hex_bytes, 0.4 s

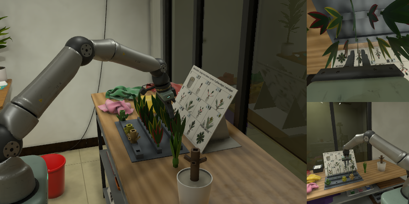R 66 572 1309, 24 97 7, -28 0 96, 20. Base. Camera 703, -1 37 93, 100 2 0

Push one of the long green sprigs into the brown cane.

80B8069497FA7EB7E8D0C800800800
